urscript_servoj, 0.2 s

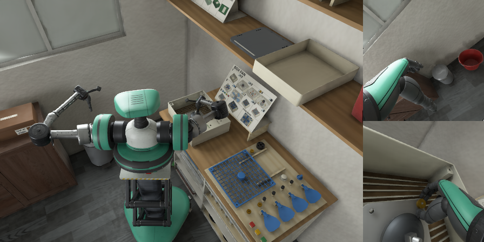R joints 90 51 -119 78 55 -30 62, 603 -333 810, 1 1 -100, 99 -11 1, 30, tips 15 24 124, 23 69 125, 6 69 125, -10 40 66, -21 39 59. L joints 65 113 -49 136 77 -69 58, 365 405 1096, 0 0 -100, -91 -42 0, 96, tips 15 12 123, 21 -106 124, 4 -106 125, -13 -107 122, -28 -104 102. Torso joints 290. Base. Camera -839 -222 2271, 67 1 -74, 1 -100 -1
servoj([1.5649, 0.8978, -2.0760, 1.3562, 0.9685, -0.5236, 1.0769]) # right
rq_move(176) # right
set_thumb([0.015, 0.024, 0.124]) # right
set_index([0.023, 0.069, 0.125]) # right
set_middle([0.006, 0.069, 0.125]) # right
set_ring([-0.010, 0.040, 0.066]) # right
set_little([-0.021, 0.039, 0.059]) # right
servoj([1.1341, 1.9787, -0.8520, 2.3768, 1.3425, -1.2093, 1.0064]) # left
rq_move(0) # left
set_thumb([0.015, 0.012, 0.123]) # left
set_index([0.021, -0.106, 0.124]) # left
set_middle([0.004, -0.106, 0.125]) # left
set_ring([-0.013, -0.107, 0.122]) # left
set_little([-0.028, -0.104, 0.102]) # left
set_torso([0.290])
set_base([0.000, 0.000, 0.0000])

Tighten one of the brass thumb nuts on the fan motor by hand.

servoj([1.5616, 0.8944, -2.0721, 1.3571, 0.9578, -0.5333, 1.0945]) # right
rq_move(214) # right
set_thumb([0.015, 0.031, 0.124]) # right
set_index([0.023, 0.064, 0.125]) # right
set_middle([0.006, 0.063, 0.125]) # right
set_base([0.000, 0.000, -0.0002])
